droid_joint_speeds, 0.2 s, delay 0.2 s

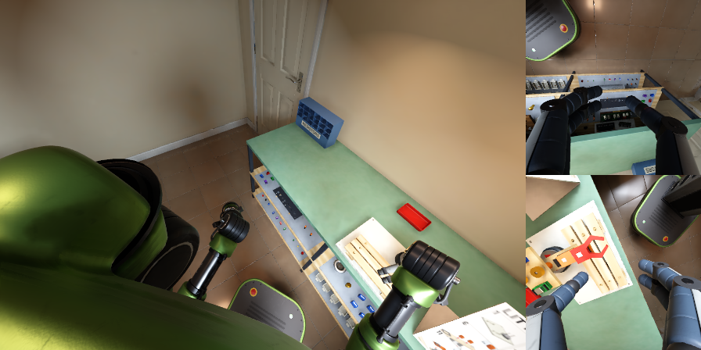R joints 6 -8 142 -28 -102 -148, 381 -304 1011, 1 0 -100, -62 78 0, 70, tips 0 -44 145, 12 43 147, -12 43 146. L joints -4 -35 140 -40 -71 -115, 332 280 921, 25 6 -97, 55 81 19, 32, tips 0 26 145, 12 -24 146, -12 -24 146. Torso joints 657. Base. Camera 97 35 1655, 54 28 -79, 46 -89 0

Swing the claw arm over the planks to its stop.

[0.00, 0.02, 0.01, 0.00, -0.02, -0.02, 0.44, 0.000, 0.000, 0.000, 0.000, 0.000, 0.000, 0.000, 0.000, 0.000, 0.00, 0.00, 0.00, 0.00, 0.00, 0.00, 0.75, 0.000, 0.000, 0.000, 0.000, 0.000, 0.000, 0.000, 0.000, 0.000, 0.000, 0.000, 0.000, 0.00]
